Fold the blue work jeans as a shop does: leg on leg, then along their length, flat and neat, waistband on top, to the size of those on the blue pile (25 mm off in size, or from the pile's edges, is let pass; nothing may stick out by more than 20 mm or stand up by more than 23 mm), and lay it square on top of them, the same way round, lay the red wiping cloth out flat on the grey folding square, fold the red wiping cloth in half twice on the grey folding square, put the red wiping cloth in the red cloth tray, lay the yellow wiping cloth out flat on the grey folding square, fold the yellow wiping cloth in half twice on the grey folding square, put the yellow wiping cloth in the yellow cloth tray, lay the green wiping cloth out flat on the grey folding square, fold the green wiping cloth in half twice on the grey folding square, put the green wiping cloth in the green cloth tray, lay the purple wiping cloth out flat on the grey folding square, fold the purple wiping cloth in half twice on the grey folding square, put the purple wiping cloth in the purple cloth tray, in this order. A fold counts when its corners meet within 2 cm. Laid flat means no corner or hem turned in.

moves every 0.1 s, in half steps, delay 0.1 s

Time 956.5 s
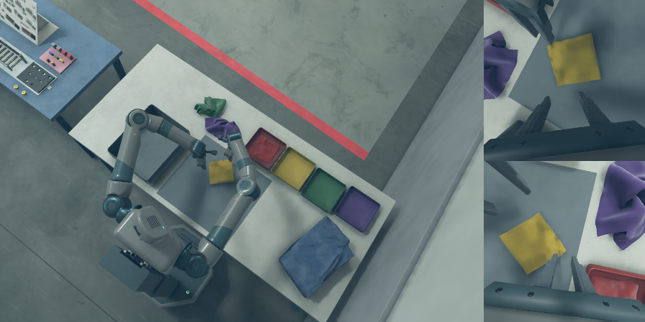C570 R508999450498600497554504584034e526938372 L466999439508599506507505400070e387920453

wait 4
R501498499
hold
hold
hold
R494502492501502499493
R488506484501504499486
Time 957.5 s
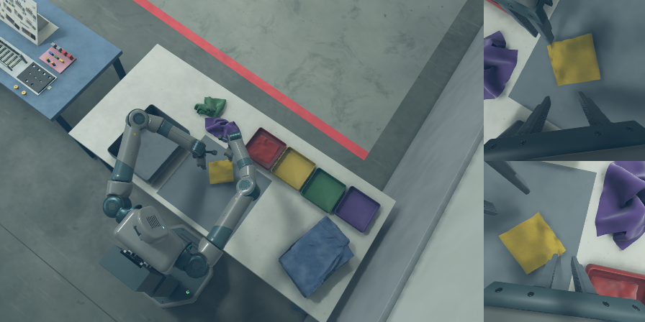C570 R508999450498600497554504584034e526938372 L466999439508599506507505400070e387920453

R480514471504506498500
R476520461504506498493e518490489
R476526461504506498500
R479528467504506498500
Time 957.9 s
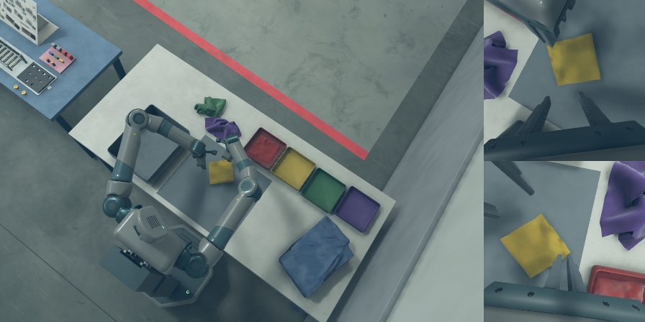C570 R506999446499600499556502583013e528937371 L466999439508599506507505400070e387920453

R485530478
R494528486
R498526493
R500524497500500500505
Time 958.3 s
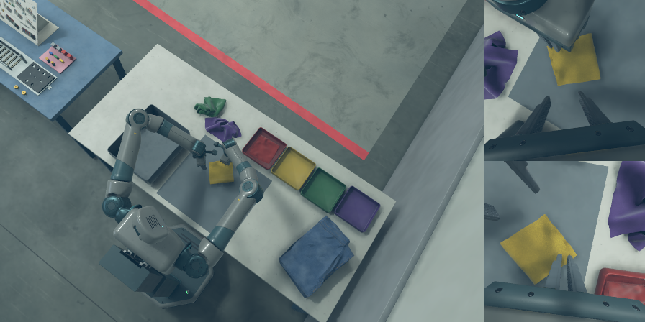C570 R503999443499600500558500582013e529937369 L466999439508599506507505400070e388919453

R501520499
R501516501500500500503
R501512501
R503510503500500500504
